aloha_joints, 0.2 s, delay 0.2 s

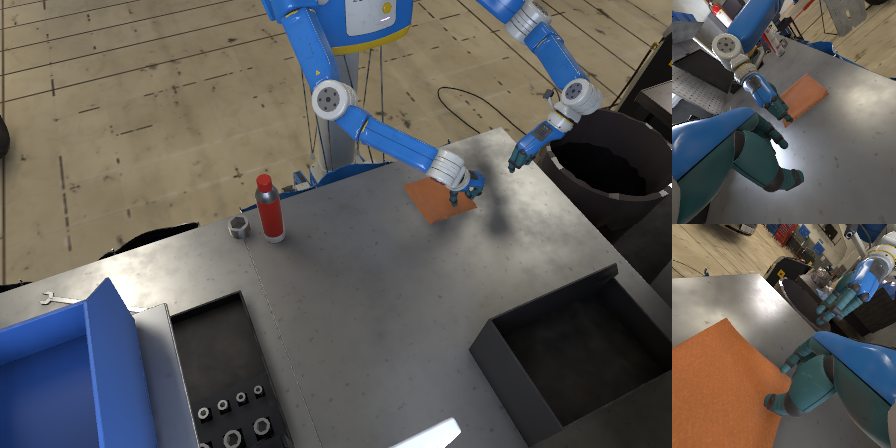R joints 54 10 -39 47 76 -66 -65, 623 55 18, 1 4 -100, 1 100 4, 24, tips 15 19 124, 15 74 125, 6 43 74. L joints 46 44 -36 67 93 -76 -68, 625 219 84, 0 0 -100, -13 99 0, 24, tips 15 -20 125, 15 -74 125, 6 -44 74. Torso joints 721. Base. Camera 1188 -585 999, -53 24 -82, 41 91 -1
[0.800, 0.771, -0.622, 1.170, 1.619, -1.325, -1.182, 0.25, 0.015, -0.020, 0.125, 0.015, -0.074, 0.125, 0.006, -0.044, 0.074, 0.945, 0.178, -0.684, 0.825, 1.335, -1.148, -1.130, 0.25, 0.015, 0.019, 0.124, 0.015, 0.074, 0.125, 0.006, 0.043, 0.074, 0.721, 0.000, 0.000, 0.000]

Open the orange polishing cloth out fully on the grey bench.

[0.802, 0.770, -0.622, 1.167, 1.619, -1.325, -1.183, 0.25, 0.015, -0.019, 0.125, 0.015, -0.074, 0.125, 0.006, -0.044, 0.074, 0.941, 0.182, -0.681, 0.824, 1.338, -1.149, -1.138, 0.18, 0.015, 0.025, 0.125, 0.015, 0.070, 0.125, 0.006, 0.043, 0.074, 0.721, 0.000, 0.000, 0.000]
